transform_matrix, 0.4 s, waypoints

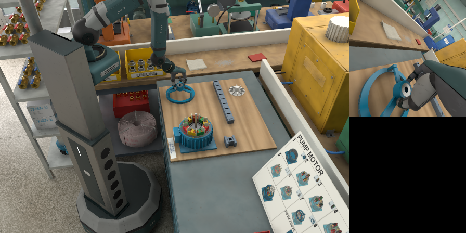R 420 -223 78, -5 -16 -99, 94 -35 0, 26, tips 12 15 124, 15 70 125, 6 44 67. Base. Camera -682 -1039 1113, 58 45 -68, 59 -81 -4
matrix: 0.344 0.937 -0.052 0.420 0.925 -0.348 -0.155 -0.223 -0.164 0.005 -0.986 0.078; gripper: 0.026; thumb: 0.012 0.015 0.124; index: 0.015 0.070 0.125; middle: 0.006 0.044 0.067
base: 0.000 0.000 0.000

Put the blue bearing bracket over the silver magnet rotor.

matrix: 0.697 0.710 0.100 0.418 0.705 -0.704 0.087 -0.226 0.132 0.010 -0.991 0.079; gripper: 0.011; thumb: 0.017 0.034 0.121; index: 0.017 0.053 0.120; middle: 0.006 0.044 0.064
